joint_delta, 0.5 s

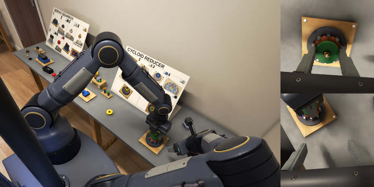R joints 28 29 18 116 1 29 -85, 433 -194 103, 16 45 -88, 94 -35 -1, 79. L joints -40 59 -8 90 -14 43 54, 431 -71 55, 0 0 -100, 13 -99 0, 45. Torso joints 531. Base. Camera -13 -326 809, 54 47 -70, 71 -70 8

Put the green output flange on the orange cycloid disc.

L501504499501500494500490 B500500500
